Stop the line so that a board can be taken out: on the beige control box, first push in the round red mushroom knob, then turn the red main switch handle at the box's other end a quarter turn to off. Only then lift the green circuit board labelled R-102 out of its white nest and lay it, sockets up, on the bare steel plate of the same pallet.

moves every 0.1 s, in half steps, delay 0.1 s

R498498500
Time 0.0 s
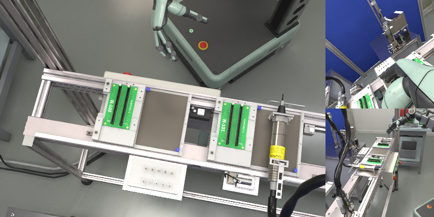C572 R514717362573551454435531430096t515488623i521606624m504606625r487607622e509693425

Rt507504501i500503499m500501500
Rt537527501i501509496m500509499r500504499
Rt558557487i503525486m500522495r499513495
Rt550582467i505530479m500539482r497528485
Rt511588453i505530475m500535479r496531480
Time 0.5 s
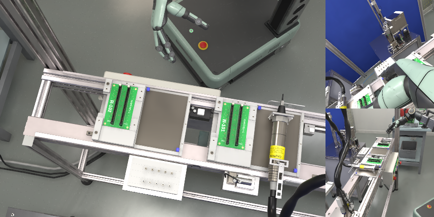C572 R514717362573551454435531430089t552512624i522615620m504616624r487612620e509693425

Rt486562464i503516485m501522484
Rt479531482i501505495m501507493r498509492
Rt489508497i499498502m500499501
Rt495494505i493473520m499473518r500491508
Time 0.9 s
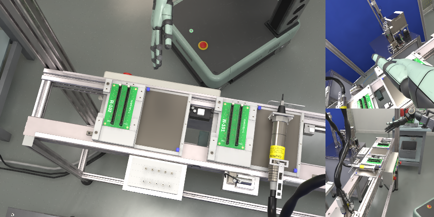C572 R514717362573551454435531430033t563599577i527642600m504651604r483642601e509693425

Rt492479511i490441528m499427517r502447520
Rt482465511i492421520m501401482r505408498
Rt471457501i497437506m503424453r507413458
Rt471463494i500466498m502466455r506452450
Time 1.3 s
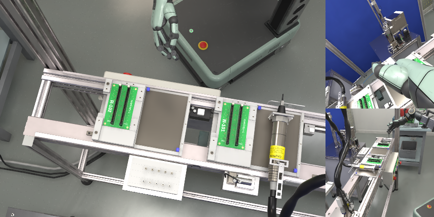C572 R514717362573551454435531430000t550582588i516587628m504577620r484587620e509693425

Rt482478493
R498500500t491490496m500499494r500499491
Rt497496498i500498500r500500495
R495508505500504498500t498497499i501495498
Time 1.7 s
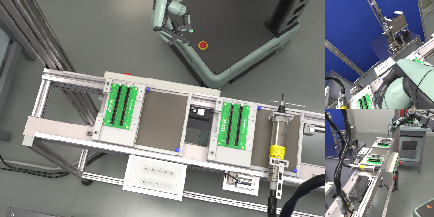C572 R514717362573551454435530430000t523547582i516553626m506543575r490540570e509693425

R486522512502512498500
R475544522503522493500
R463566532507534491500
R454582538508542489500i500502501
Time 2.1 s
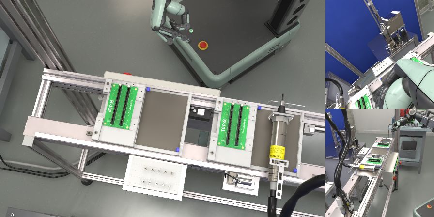C572 R513720363572550451433532433000t521544581i518546624m506543574r490540567e509695427

R450590543510546488500i500502501
R449594545510548488500
R449594545512548486500
R449594545512550486500
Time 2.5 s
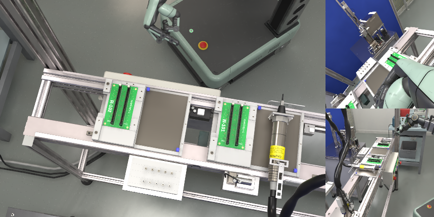C572 R505733368563548439422539451000t521544580i518547624m506543574r490540567e511705434

R449594547512550486500
R449596547512550486500
R451596547512548486500
R451596547512548486500
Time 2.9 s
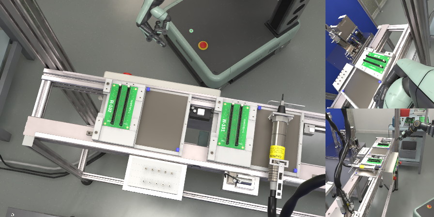C572 R497748375549547427416548475000t521544580i518548624m506543574r490540567e513715440

R451596549512548488500
R451596549512550488500
R451598549512550488500
R452598551512550486500
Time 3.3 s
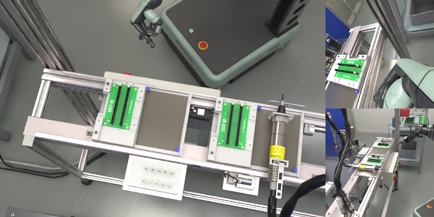C572 R489763382533548419416555499000t521544580i518548624m506543574r490540567e514724443

R452600553512550486500
R454602554510550488500
R454604554510550488500
R455604556509550490500
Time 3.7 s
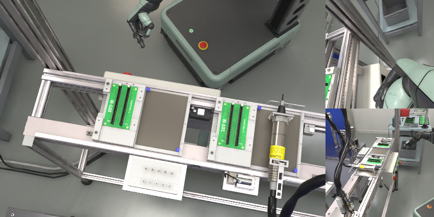C572 R481778389515551415424560523000t521544580i518548624m506543574r490540567e514733445

R455606556509550490500
R459604557509550490500
R460600555509548492500
R467584548507540495500
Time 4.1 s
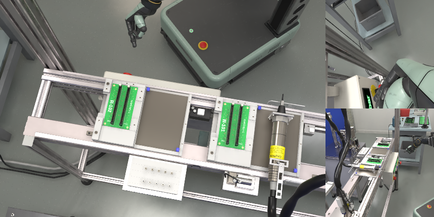C572 R474795398495554416436563544000t521544580i518548624m506543574r490540567e514744446

R474566539506532497500
R482544525504522497500
hold
R495512507
